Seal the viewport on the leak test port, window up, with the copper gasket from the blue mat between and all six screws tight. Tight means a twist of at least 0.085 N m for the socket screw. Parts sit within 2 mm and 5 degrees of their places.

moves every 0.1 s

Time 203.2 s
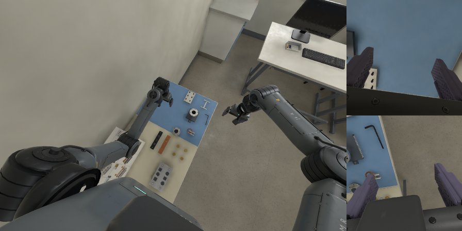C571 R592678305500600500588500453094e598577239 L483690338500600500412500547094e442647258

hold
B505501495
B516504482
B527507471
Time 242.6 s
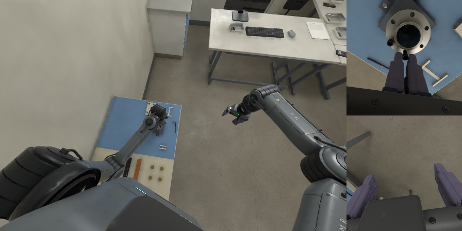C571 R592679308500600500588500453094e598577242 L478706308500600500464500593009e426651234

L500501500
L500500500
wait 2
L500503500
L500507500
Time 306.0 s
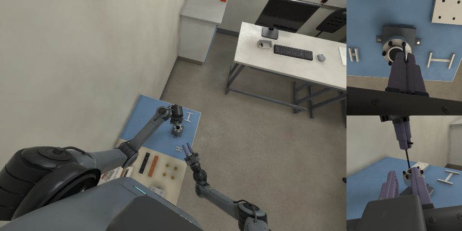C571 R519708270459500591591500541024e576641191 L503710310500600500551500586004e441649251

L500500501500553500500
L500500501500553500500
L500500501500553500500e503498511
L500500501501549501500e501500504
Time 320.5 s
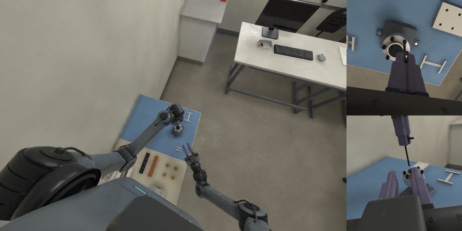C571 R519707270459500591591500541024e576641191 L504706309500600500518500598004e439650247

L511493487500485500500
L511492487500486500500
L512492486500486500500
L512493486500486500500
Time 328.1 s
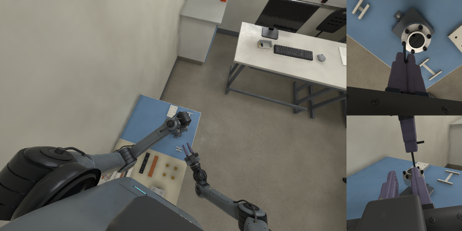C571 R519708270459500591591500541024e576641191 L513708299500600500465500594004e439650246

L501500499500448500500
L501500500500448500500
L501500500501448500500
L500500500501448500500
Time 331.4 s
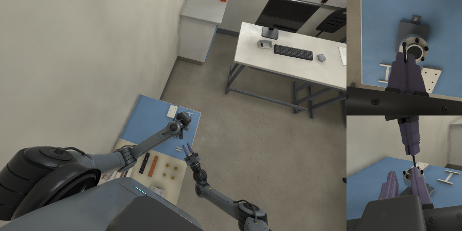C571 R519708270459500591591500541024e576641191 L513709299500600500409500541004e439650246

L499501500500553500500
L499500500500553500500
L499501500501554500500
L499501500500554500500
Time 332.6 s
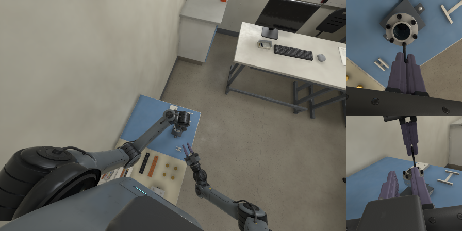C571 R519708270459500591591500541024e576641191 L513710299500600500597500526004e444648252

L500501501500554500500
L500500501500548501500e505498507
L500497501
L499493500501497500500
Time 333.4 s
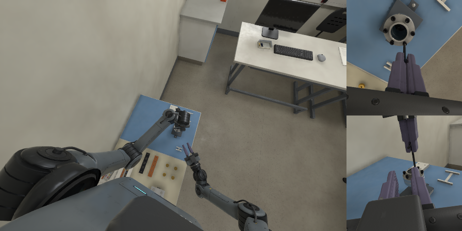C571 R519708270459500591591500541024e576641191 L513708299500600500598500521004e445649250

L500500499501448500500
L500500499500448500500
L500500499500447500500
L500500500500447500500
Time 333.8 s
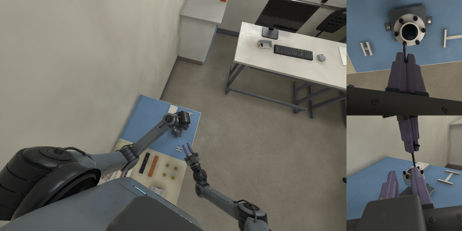C571 R519708270459500591591500541024e576641191 L513708299500600500561500580004e442649247

L500499500501448500500
L500500499501448500500
L500500499500448500500
L500500499500448500500
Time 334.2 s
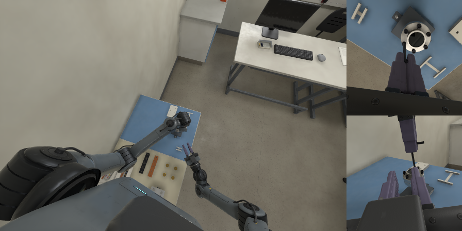C571 R519708270459500591591500541024e576641191 L512708299500600500474500597004e439650246

L501500499500448500500
L501500500500448500500
L501500500500448500500
L501500500501448500500
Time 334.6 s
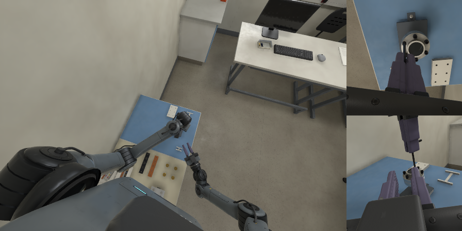C571 R519708270459500591591500541024e576641191 L513708298500600500418500557004e439650247

L500500500501448500500
L500500501500448500500
L501500501500447500500
L502500500500447500500
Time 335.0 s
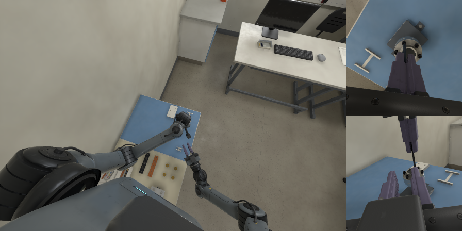C571 R519708270459500591591500541024e576641191 L513708299500600500404500471004e440649248

L500500500500448500500
L500500501500448500500
L500500501500448500500
L501499500500448500500
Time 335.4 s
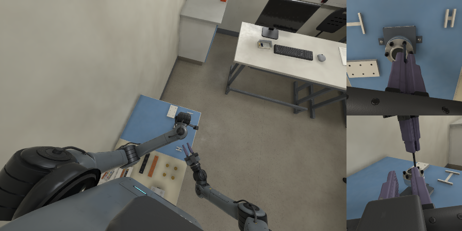C571 R519708270459500591591500541024e576641191 L513708299500600500455500411004e444649250

L500500500500448501500
L500500501500451501500
L500502501500470500500
L500503500500490500500
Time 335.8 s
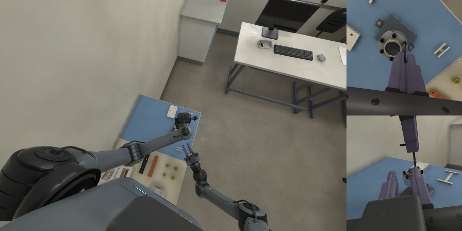C571 R519708270459500591591500541024e576641191 L513708299500600500519500402004e449647252

L500505499
L500505501
L500503500
hold
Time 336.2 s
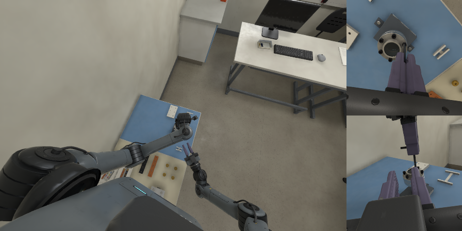C571 R519708270459500591591500541024e576641191 L513710299500600500520500402004e450647251

hold
L500501500500523500500
L500501500500546500500
L500501499500554500500
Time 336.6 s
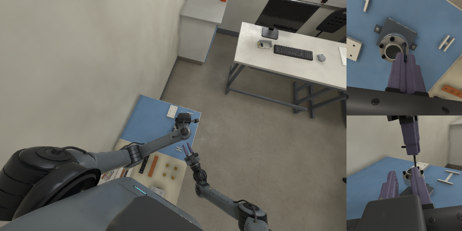C571 R519708270459500591591500541024e576641191 L513710299500600500497500400004e447648250

L500501499500554500500
L499501499500554500500
L499501499500554500500
L499501499500554500500
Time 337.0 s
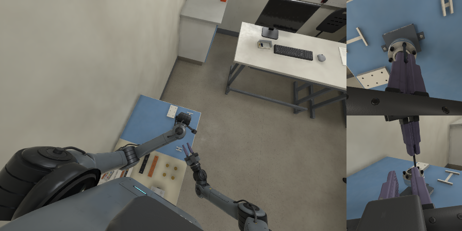C571 R519708270459500591591500541024e576641191 L513710299500600500418500442004e442649248

L499501499500554500500
L499501499500554500500
L499501500500554500500
L499501500500554500500
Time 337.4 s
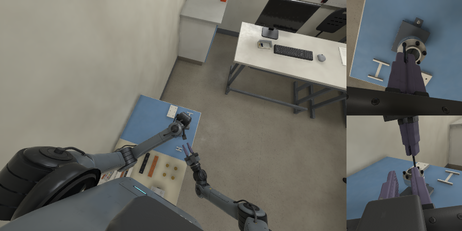C571 R519708270459500591591500541024e576641191 L513710298500600500401500511004e440650247

L499501500500553500500
L499501500500553500500
L499500500500553500500
L499501500500554500500
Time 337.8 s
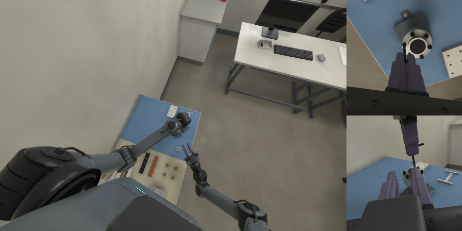C571 R519708270459500591591500541024e576641191 L513710298500600500440500580004e439650246

L499501501500554500500
L499501501500553500500
L499501501500553501500
L500501501500553501500
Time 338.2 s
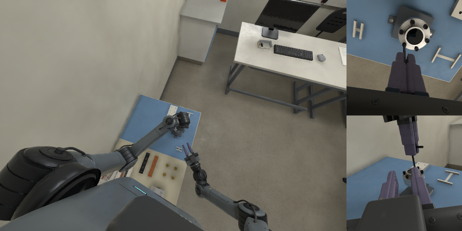C571 R519708270459500591591500541024e576641191 L513710299500600500528500596004e440650247

L500501501500553501500
L499501501500553500500
L499501501500553500500
L500501501500553501500
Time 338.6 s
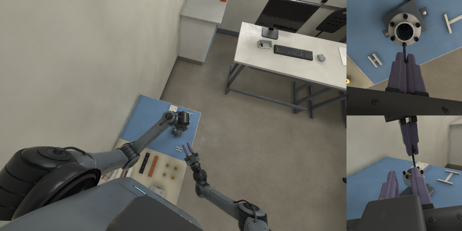C571 R519708270459500591591500541024e576641191 L513710299501600500589499545004e443649250

L501501501501553501500
L500501501501554500500
L500500501500549500500
L500497501
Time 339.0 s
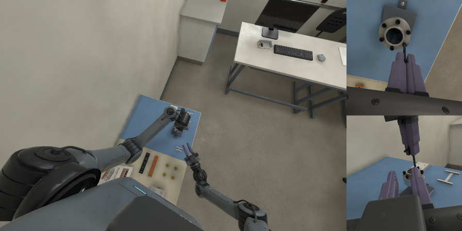C571 R519708270459500591591500541024e576641191 L513710299501600500595499468004e446647256

L500493501501497501500
L499494501501471500500
L499498500500454500500
L499500499500448500500
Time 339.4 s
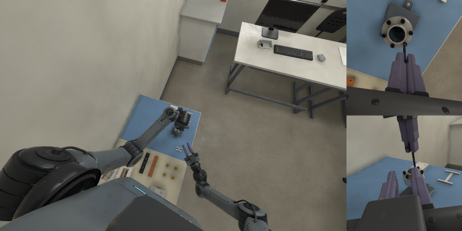C571 R519708270459500591591500541024e576641191 L512708299500600500600500491004e447648252

L500500499500448500500
L500500500501448500500
L499500500501448500500
L499500499500448500500
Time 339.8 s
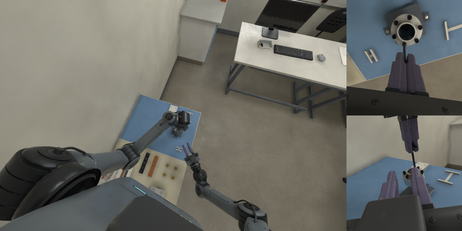C571 R519708270459500591591500541024e576641191 L512708299500600500568500573004e443649248

L500500498500448499500
L501500499501448500500
L500500499500448500500
L500500499500447500500
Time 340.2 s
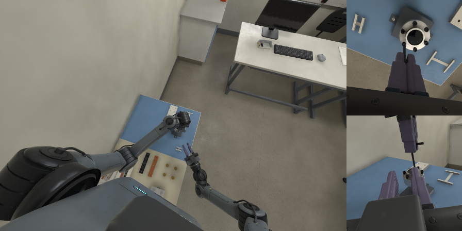C571 R519708270459500591591500541024e576641191 L512708299500600500495500600004e440650246

L501500499500447500500
L501500500500448500500
L501500499500448500500
L501500499501448500500
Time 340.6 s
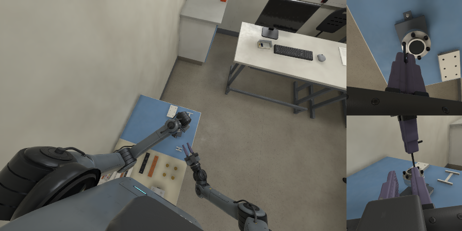C571 R519708270459500591591500541024e576641191 L513708298500600500424500565004e439650246

L501499500501448500500
L501500501500448500500
L501500500500448500500
L501500500500448500500
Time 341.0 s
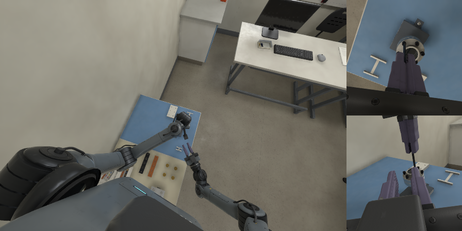C571 R519708270459500591591500541024e576641191 L513708298500600500400500491004e439650247

L501500501500448500500
L501500501500448500500
L501500501500448500500
L500500501500447500500
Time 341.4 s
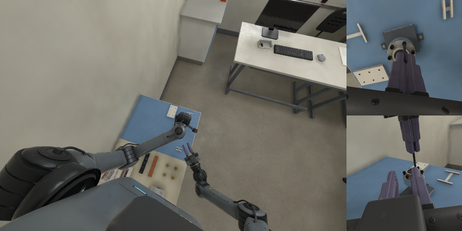C571 R519708270459500591591500541024e576641191 L513708299500600500438500422004e442649249

L500500501500447500500
L500500500500448500500
L500500501500452501500
L500501501500470501500
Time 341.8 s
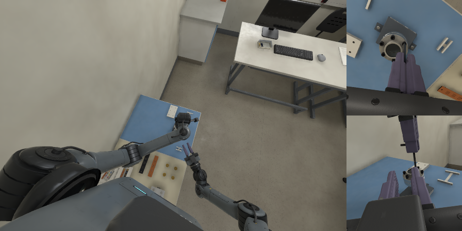C571 R519708270459500591591500541024e576641191 L513708299500600500511500401004e447648251

L500503500
L500504500500499500500
L500504500
L500503500
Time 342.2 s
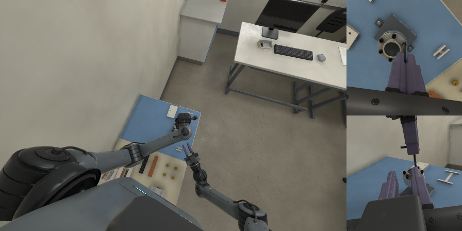C571 R519708270459500591591500541024e576641191 L513710299500600500520500402004e449648250

hold
hold
L500501500500523500500
L500501500500546500500
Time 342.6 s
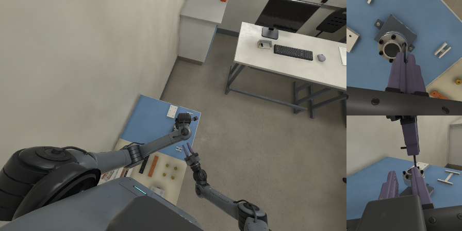C571 R519708270459500591591500541024e576641191 L513710299500600500507500400004e448648250

L500501499500554500500
L500501499500554500500
L500501499500554500500
L499501499500554500500
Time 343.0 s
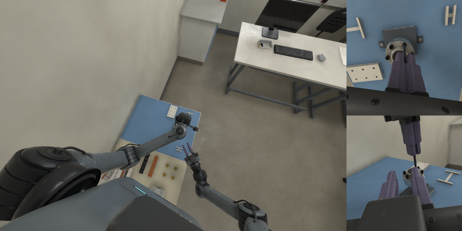C571 R519708270459500591591500541024e576641191 L514710299500600500432500427004e443649248

L499501499500554500500
L499501499500554500500
L499500500500554500500
L499501500500554500500
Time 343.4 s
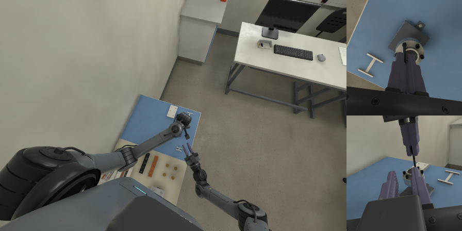C571 R519708270459500591591500541024e576641191 L513710298500600500400500501004e440650247

L499501500500553500500
L499501500500553500500
L499501500500554500500
L499500500500554500500
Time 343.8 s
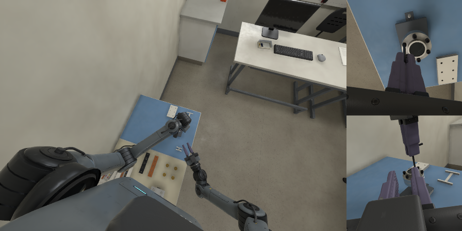C571 R519708270459500591591500541024e576641191 L513710298500600500433500574004e439650246

L499500500500553500500
L499501501500553500500
L499500501500553500500
L499500501500553500500
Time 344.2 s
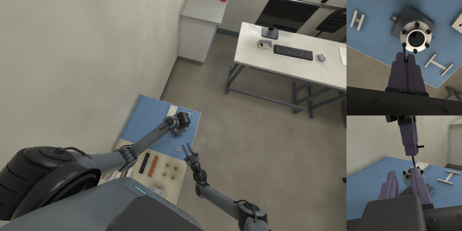C571 R519708270459500591591500541024e576641191 L512710299500600500508500600004e440650247

L500500501500553500500
L500501501500553501500
L500501501500554501500
L500501501500554500500
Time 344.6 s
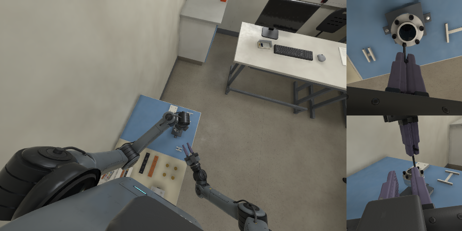C571 R519708270459500591591500541024e576641191 L513710299500600500579500562004e443649250

L500501501500553500500
L500501501500553501500
L500500501501553501500
L500500501501548500500e501499507
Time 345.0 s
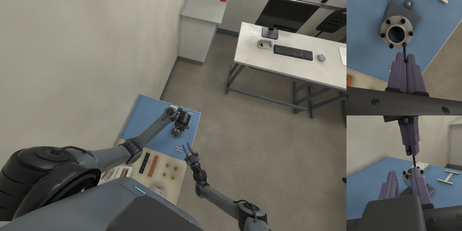C571 R519708270459500591591500541024e576641191 L513710299500600500599500485004e446647256

L500497501
L499493500500497500500
L499494500500472501500
L499498500500455500500
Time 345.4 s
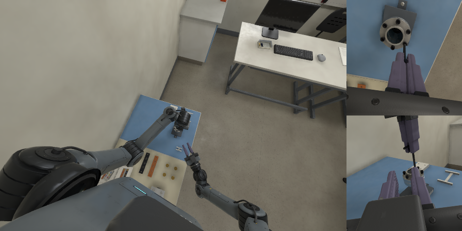C571 R519707270459500591591500541024e576641191 L513708299500600500598500482004e447648252

L499500499500448500500
L499500499501447500500
L500500499501447500500
L500500500500448500500
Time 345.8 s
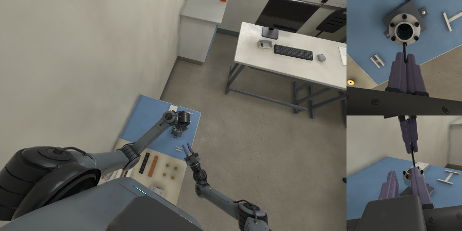C571 R519707270459500591591500541024e576641191 L512708299500600500581500558004e443649248

L500500499500448500500
L500500499501448500500
L500500499501448500500
L500500499500448500500
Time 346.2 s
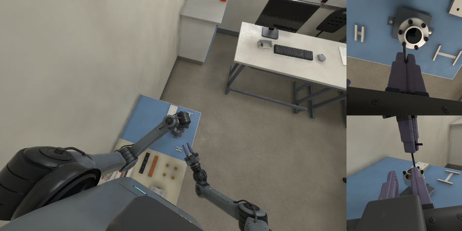C571 R519707270459500591591500541024e576641191 L512708299500600500515500599004e440650247

L501500499500448500500
L501500499500448500500
L501500499500448500500
L501500499501447500500
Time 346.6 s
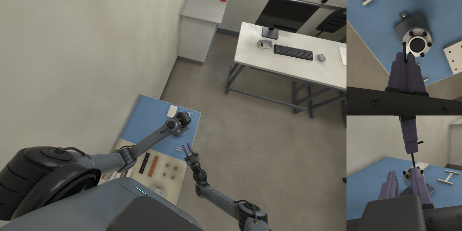C571 R519707270459500591591500541024e576641191 L513708298500600500439500579004e439650246

L501500500501448500500
L501500501500448500500
L501500500500448500500
L501500500500447500500
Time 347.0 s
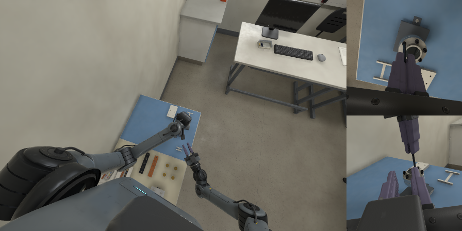C571 R519707270459500591591500541024e576641191 L513708298500600500401500511004e439650247

L501500501500447500500
L501500501500448500500
L501500501500448500500
L500500500500448500500
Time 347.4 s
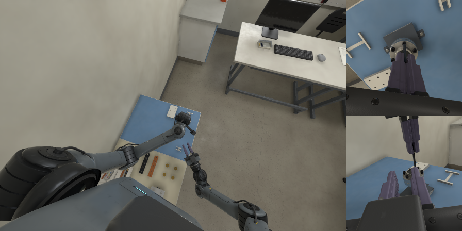C571 R519707270459500591591500541024e576641191 L513708299500600500424500435004e442649249

L500499501500448501500
L501499501500448501500
L501500501500448500500
L500501501500452500500
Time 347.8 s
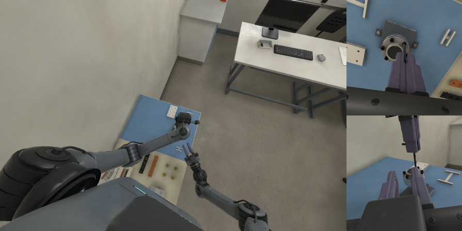C571 R519707270459500591591500541024e576641191 L514708299500600500493500400004e447648251

L499502501500470501500
L500503500
L500504500500499500500
L499505500
